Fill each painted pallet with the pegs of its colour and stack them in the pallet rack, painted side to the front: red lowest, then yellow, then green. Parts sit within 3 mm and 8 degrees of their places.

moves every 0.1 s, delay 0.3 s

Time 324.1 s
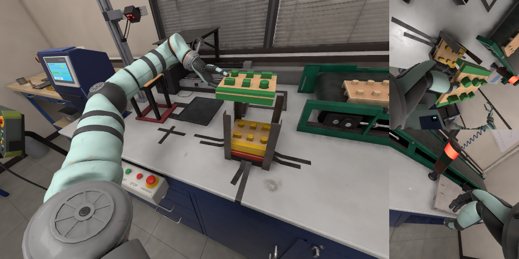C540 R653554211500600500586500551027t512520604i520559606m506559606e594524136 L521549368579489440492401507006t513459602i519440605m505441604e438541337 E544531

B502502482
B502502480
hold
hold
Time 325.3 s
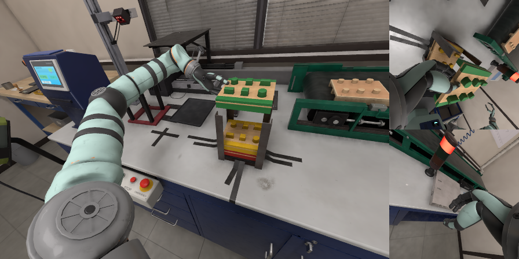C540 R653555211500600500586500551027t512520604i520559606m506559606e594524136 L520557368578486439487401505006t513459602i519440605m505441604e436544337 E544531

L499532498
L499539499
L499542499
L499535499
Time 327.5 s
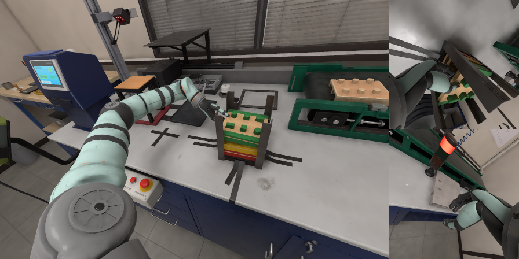C540 R653554211500600500586500551027t512520604i520559606m506559606e594524136 L521589368580498439498400501006t512459602i519440605m505440604e436556337 E544531

L501500498505500506500
Lt502479487i498513496m499514495
hold
hold
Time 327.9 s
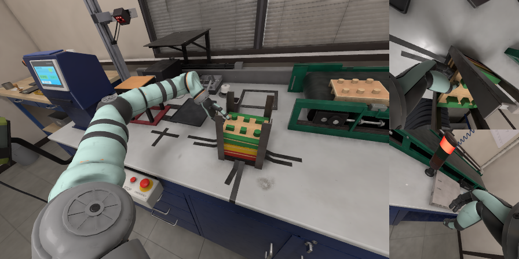C540 R653555211500600500586500551027t512520604i520559606m506559606e594524137 L522591367578519440515402488005t513457601i520439605m506439605e437551338 E544531

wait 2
L499499499
hold
L499499499
hold
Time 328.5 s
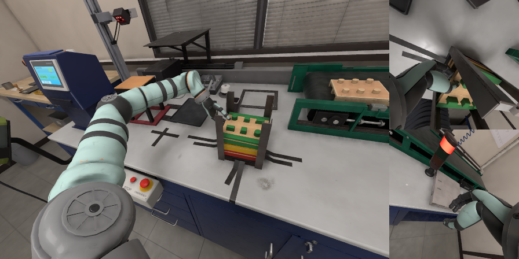C540 R653554211500600500586500551027t512520604i520559606m506559606e594524136 L522591367578520441516402488006t513457601i519439605m506439605e437551338 E544531

hold
L498496500495498493500
L497493502491497487500
L498494502494498491500
L499498500499499498500
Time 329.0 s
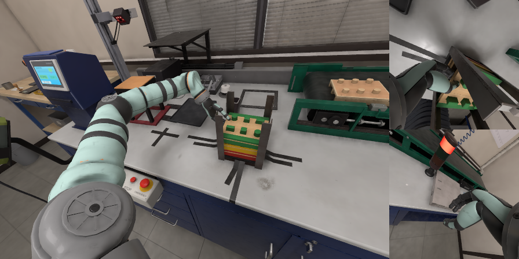C540 R653554211500600500586500551027t512520604i520559606m506559606e594524136 L522591367578518441514402489006t513457601i519439605m506439605e437551338 E544531

L501501498504500506500
L502502497508500512500
L501500497507500509500
L500499498
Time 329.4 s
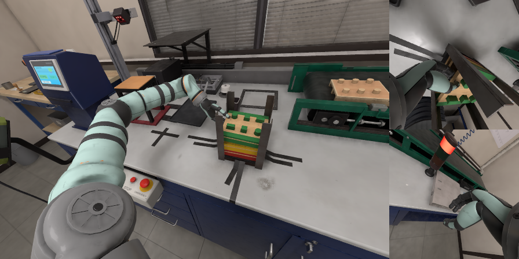C540 R653554211500600500586500551027t512520604i520559606m506559606e594524136 L522590368581508442506400495006t512458602i519439604m506440605e436553337 E544531

hold
hold
L499501499503500505500t502484491i500510498m499511496
L499504499507500510500t501494497i500503499m500504499
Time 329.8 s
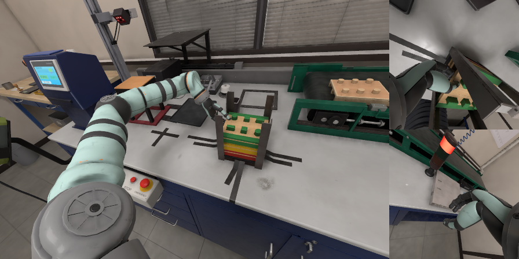C540 R653555211500600500586500551027t512520604i520559606m506559606e594524137 L522591367579521443516402488006t513457601i519439605m506439605e436551338 E544531

L499505499508500511500t500501500i500499500m501500500e506491501
L498505500508500510500t500501500m500499500
L494505503505500507500t500500499i500498500m500498500
L490503506i500499500m500499500
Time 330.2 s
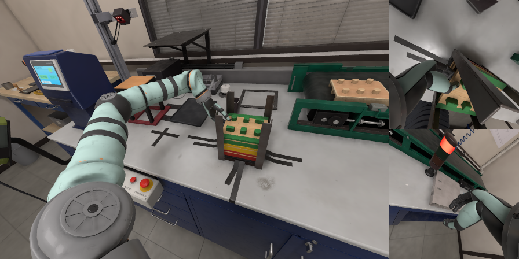C540 R653554211500600500586500551027t512520604i520559606m506559606e594524137 L522593368577531444525405481007t513459602i519439605m506439605e437549338 E544531

L485498509t500494498i500501500m500501500
L479492511t500491497i500503500m500503500
L468484509t500491497i500504500m500504500
L458477505t500508501m500505500
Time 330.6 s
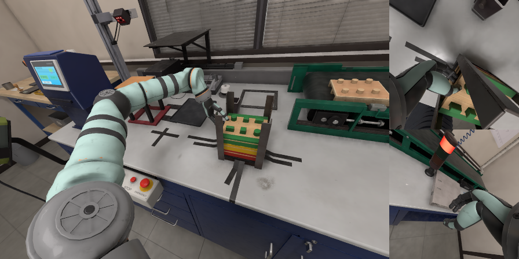C540 R654555211500600500586500551027t512520604i520559606m506559606e594524137 L519594370574541447533409476016t512467603i519437605m506438605e437547338 E544531

L451474501t500515503i501503501
L449473499t500516503i501503501m499502500
L450474498t500510502
L453476498t500506501
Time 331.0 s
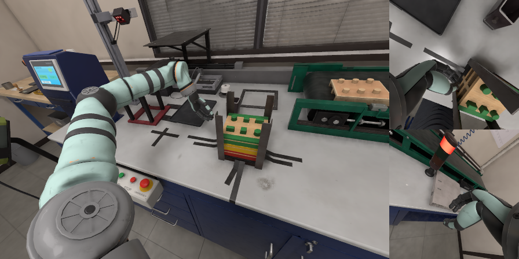C540 R653554211500600500586500551027t512520604i520559606m506559606e594524136 L504587373574541447533409476008t512463602i519441605m506443605e430542335 E544531

L463481498
L475487499
L487493499
L496497499
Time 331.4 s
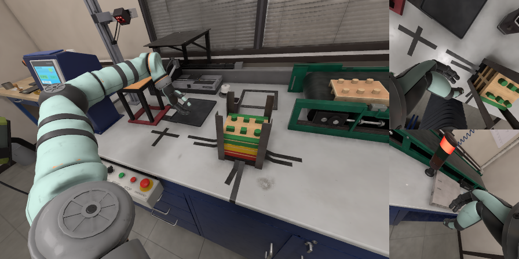C540 R654554211500600500586500551027t512520604i520559606m506559606e594524137 L483576373575541447533409476019t512476604i520444606m505444605e418535327 E544531

hold
hold
hold
hold
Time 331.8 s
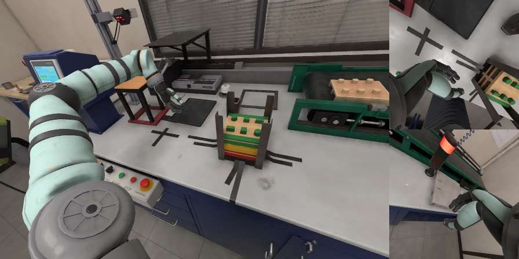C540 R654555211500600500586500551027t512520604i520559606m506559606e594524137 L478574373574541447533409476020t512477605i520444606m505444605e416533325 E544531

hold
hold
hold
hold
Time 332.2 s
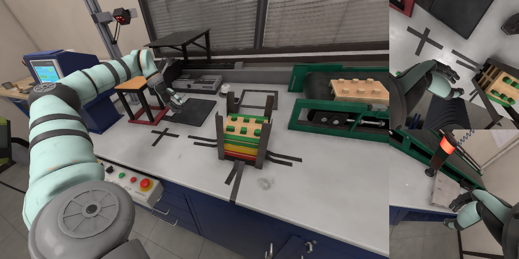C540 R654554211500600500586500551027t512520604i520559606m506559606e594524137 L478574373574541447533409476020t512477605i520444606m505444605e416533325 E544531

hold
hold
hold
hold
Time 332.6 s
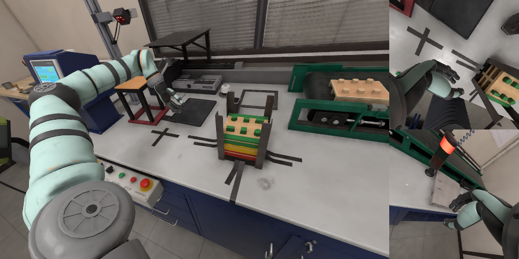C540 R654554211500600500586500551027t512520604i520559606m506559606e594524137 L478574373574541447533409476020t512477605i520444606m505444605e416533325 E544531

done
